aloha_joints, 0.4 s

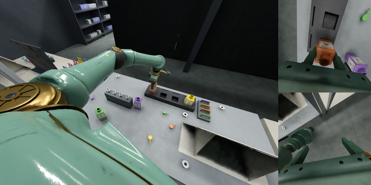R joints 109 13 67 106 23 131 8, 200 -584 439, 0 0 -100, 0 -100 0, 110. L joints 86 29 -108 52 121 -81 -29, 587 296 117, -1 1 -100, -97 -26 0, 50. Torso joints 402. Base. Head 39 49. Camera 106 49 636, 51 42 -75, 63 -77 0
[1.496, 0.510, -1.884, 0.908, 2.104, -1.415, -0.507, 0.45, 1.903, 0.227, 1.175, 1.846, 0.399, 2.281, 0.148, 1.00, 0.402, 0.000, 0.000, 0.000, 0.686, 0.851]

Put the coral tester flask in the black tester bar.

[1.450, 0.484, -1.873, 0.855, 2.082, -1.381, -0.540, 0.36, 1.903, 0.228, 1.175, 1.846, 0.400, 2.281, 0.147, 1.00, 0.402, 0.000, 0.000, 0.001, 0.685, 0.850]
